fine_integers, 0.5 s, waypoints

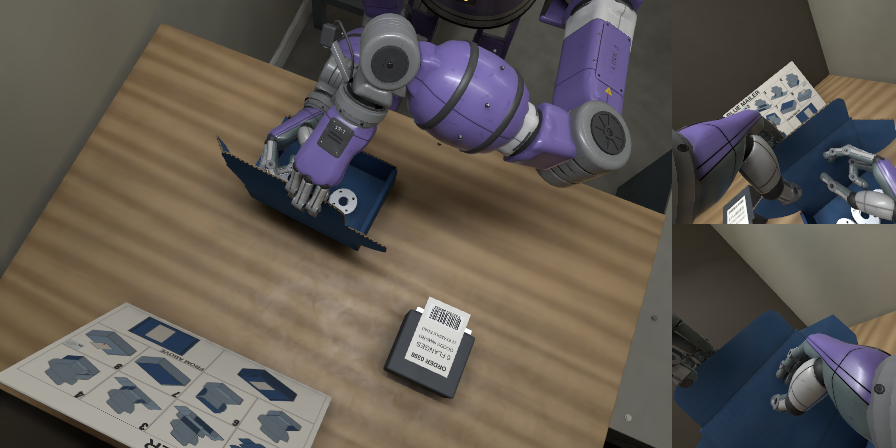R 525 -136 984, 88 46 -12, 47 -87 14, 24, tips 15 27 125, 24 67 125, 6 65 125, -10 40 66. L 532 -85 1085, 3 -6 -100, -97 25 -4, 61, tips 15 -9 124, 21 -86 125, 4 -84 125, -13 -85 121. Base. Camera 784 54 1792, -27 -12 -96, -38 92 -1
52476,-13630,98410,-20887,-6763,-19258,2365,1545,2696,12462,2369,6657,12543,627,6466,12491,-1010,4021,6581,53176,-8462,108483,19161,-24703,1051,6069,1504,-933,12439,2101,-8577,12534,409,-8428,12537,-1257,-8503,12149,0,0,0

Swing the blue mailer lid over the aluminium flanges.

52531,-13625,98279,-20903,-6771,-19224,2431,1534,2716,12459,2372,6650,12544,630,6719,12563,-1009,4021,6591,49564,-7946,107529,19111,-24691,957,5930,1514,-974,12435,2090,-8160,12525,410,-8389,12532,-1264,-8547,12148,19,-16,1
